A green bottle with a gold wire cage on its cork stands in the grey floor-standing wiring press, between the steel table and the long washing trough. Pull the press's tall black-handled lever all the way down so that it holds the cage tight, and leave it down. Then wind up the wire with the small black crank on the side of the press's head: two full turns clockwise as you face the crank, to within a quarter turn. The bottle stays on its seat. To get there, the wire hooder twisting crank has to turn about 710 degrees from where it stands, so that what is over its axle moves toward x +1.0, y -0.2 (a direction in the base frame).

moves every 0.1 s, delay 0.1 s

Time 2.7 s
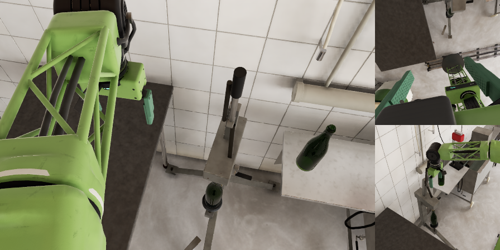C558 R466638338500600500599500484104e477560224

hold
R505501499499501502500
R514501497498503504500
R522502496497505505500
R525502495497505506500
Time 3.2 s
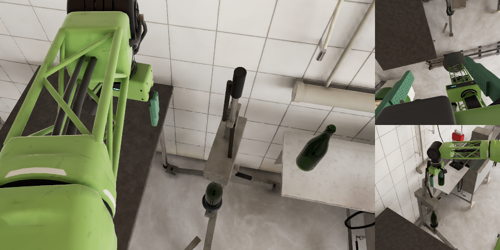C558 R469638337497600499598503483104e478560224

R526502495497506507500
R528502495496506508500
R529503495496507508500
R530504497496507509500
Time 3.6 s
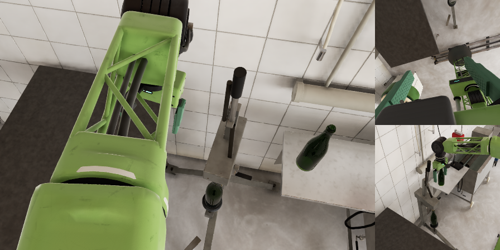C558 R481639335485599494595513473104e484560225

R531503496496507509500
R532503497495508510500
R531504498495508510500
R531504499495508510500
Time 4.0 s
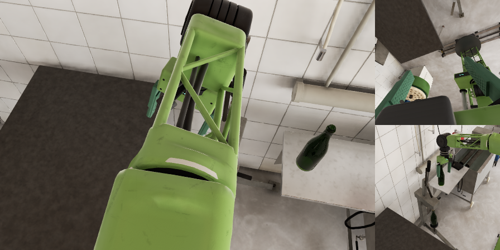C558 R495641334470595490589524461104e492561227

R532504499494509511500
R532505500494509511500
R532506502495509511500
R531506502495509511500
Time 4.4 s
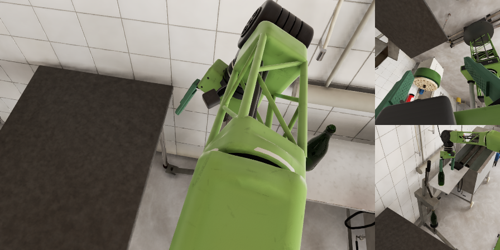C558 R508643334454588487578533448104e501564233

R532506503494509512500
R532507505494510512500
R530508507494510512500
R528507507494510512500
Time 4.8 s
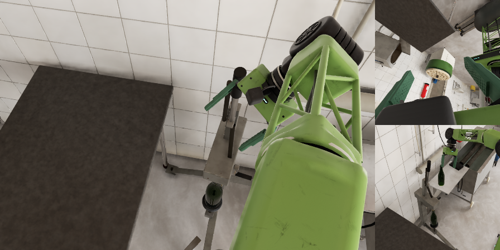C558 R520645335440579488565540436104e513569240

R528508509494510513500
R528508510494510513500
R523507509495508511500
R513504506497505506500
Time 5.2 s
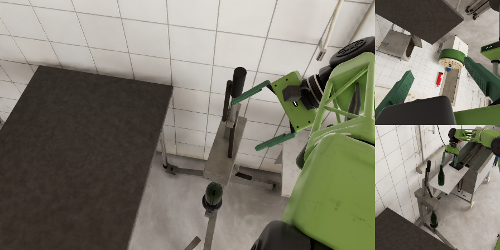C558 R534648339423564492545544422104e526576247

hold
hold
hold
hold
